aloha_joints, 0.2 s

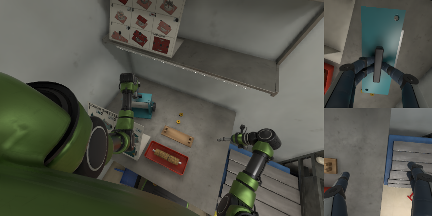R joints 12 6 97 41 -106 75, 518 -239 1029, 17 0 -98, 17 -98 3, 126, tips 0 -75 146, 12 74 147, -12 74 147. L joints 28 16 88 6 -67 171, 565 465 1052, -4 -1 -100, 94 33 -4, 10, tips 0 14 145, 12 -13 147, -12 -13 146. Torso joints 842. Base. Head 26 57. Camera 97 32 1834, 48 24 -84, 44 -90 0
[0.483, 0.272, 1.544, 0.096, -1.164, 2.983, 0.08, 0.000, 0.014, 0.145, 0.012, -0.013, 0.147, -0.012, -0.013, 0.146, 0.214, 0.101, 1.690, 0.707, -1.850, 1.301, 1.00, 0.000, -0.075, 0.146, 0.012, 0.074, 0.147, -0.012, 0.074, 0.147, 0.842, 0.000, 0.000, 0.000, 0.451, 0.999]

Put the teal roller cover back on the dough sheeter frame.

[0.483, 0.269, 1.542, 0.097, -1.158, 2.983, 0.00, 0.000, -0.010, 0.133, 0.012, 0.009, 0.137, -0.012, 0.009, 0.136, 0.214, 0.100, 1.691, 0.707, -1.850, 1.300, 1.00, 0.000, -0.075, 0.146, 0.012, 0.074, 0.147, -0.012, 0.074, 0.147, 0.842, 0.000, 0.000, 0.000, 0.448, 0.999]
